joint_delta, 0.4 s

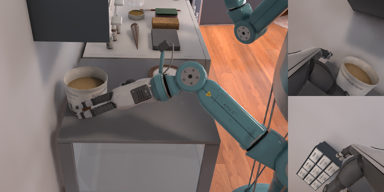R joints 20 24 44 126 -84 74 -119, 422 -320 1202, 24 96 12, 96 -25 8, 96, tips 15 -12 123, 21 106 124, 4 106 125. L joints 37 11 -35 99 -13 -62 110, 642 80 946, 63 -59 -50, -68 -73 0, 96, tips 15 17 121, 24 -124 115, 4 -130 119. Torso joints 287. Camera 569 727 1413, -3 -81 -58, -100 2 3

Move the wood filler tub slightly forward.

R501501500500500500501500 L578478432400493513573500t500500500i500498499m500500500
